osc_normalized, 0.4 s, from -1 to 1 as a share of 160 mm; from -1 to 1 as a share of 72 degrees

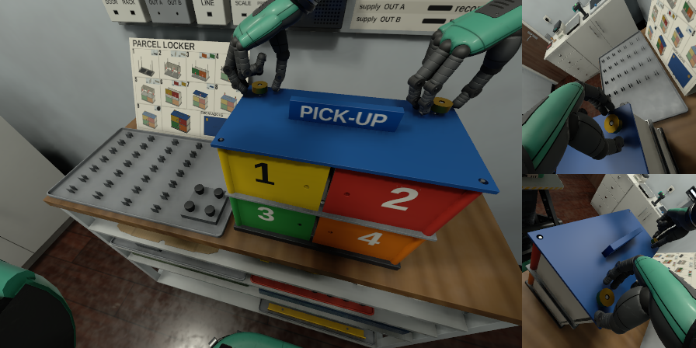R 514 -162 291, 0 0 -100, -37 93 0, 44, tips 15 17 124, 23 76 126, 6 76 125, -10 40 66, -21 39 59. L 517 134 292, 0 0 -100, 19 -98 0, 43, tips 15 -18 124, 23 -76 125, 6 -76 126, -10 -40 66, -21 -39 59. Base. Head 15 40. Camera 143 22 477, 64 20 -74, 26 -96 -4

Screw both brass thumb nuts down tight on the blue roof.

[0.000, 0.000, 0.000, 0.000, 0.000, 0.000, 0.28, -0.003, 0.031, 0.000, 0.006, -0.035, 0.000, 0.000, -0.033, 0.000, 0.000, 0.000, 0.000, 0.000, 0.000, 0.000, 0.001, -0.002, 0.002, 0.000, 0.000, 0.002, 0.30, -0.001, -0.035, 0.002, 0.000, 0.033, -0.002, 0.003, 0.033, 0.002, 0.000, 0.000, 0.000, 0.000, 0.000, 0.000, 0.000, 0.000, 0.000, 0.000, 0.000]
